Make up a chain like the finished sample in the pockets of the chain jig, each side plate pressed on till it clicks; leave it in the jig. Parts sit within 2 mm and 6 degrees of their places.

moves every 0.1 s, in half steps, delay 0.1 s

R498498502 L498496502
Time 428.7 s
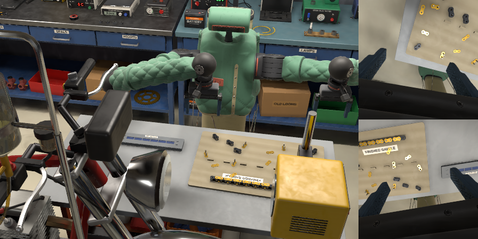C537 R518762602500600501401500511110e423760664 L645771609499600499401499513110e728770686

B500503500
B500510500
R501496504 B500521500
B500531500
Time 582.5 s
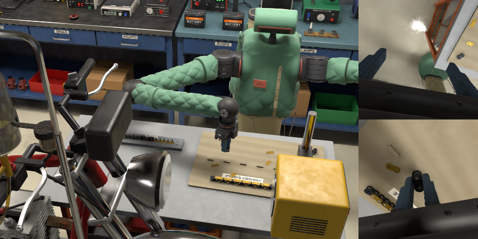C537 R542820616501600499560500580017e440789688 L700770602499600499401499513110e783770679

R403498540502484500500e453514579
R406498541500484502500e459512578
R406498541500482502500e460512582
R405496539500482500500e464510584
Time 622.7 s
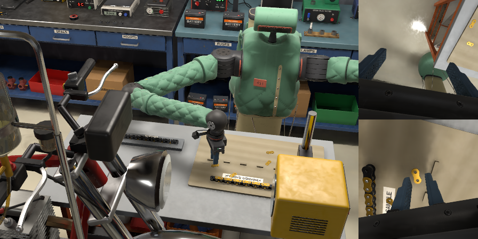C537 R533830606500600501477499597025e439795689 L700771602499600499401499513110e783769679

hold
R498498502500500500500
R498498502
hold
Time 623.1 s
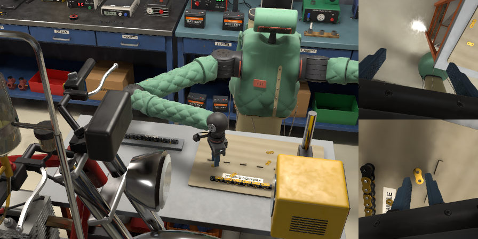C537 R533831605500600500476500597025e440797688 L700770602499600499401499513110e783770679

R498502502
R498506502500502500500
R498508502
R498508502
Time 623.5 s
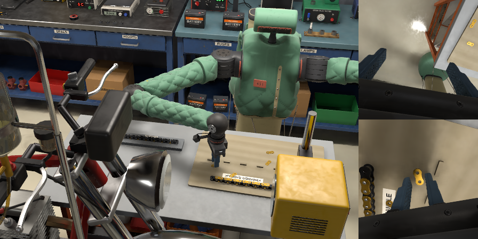C537 R533832605500600501477499597025e440797688 L700771602499600499401499513110e783770679

R498508502
R498508502
hold
R498500502
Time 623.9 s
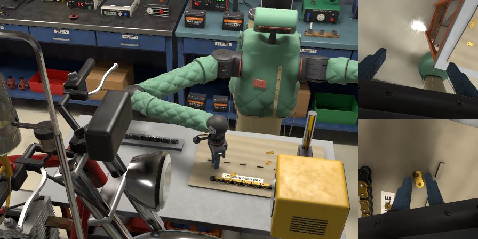C537 R533835605500600501477499597025e440798688 L700771602499600499401499513110e783770679

R498500502
hold
R496500503
R496500503
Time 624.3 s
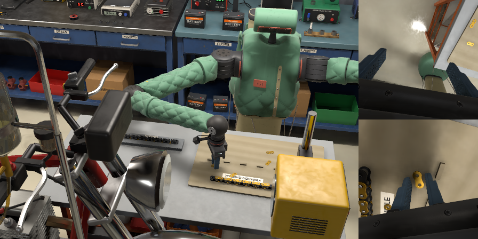C537 R533835605500600501477499597025e440798688 L700771602499600499401499513110e783770679

R498498502
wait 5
R498498502500500500475
hold
hold
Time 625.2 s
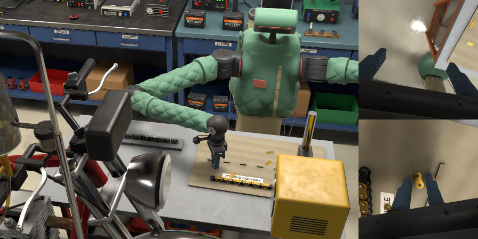C537 R533835605500600501477499597025e440798688 L700771602499600499401499513110e783770679

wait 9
R496500503
hold
hold
R496480503500502500500
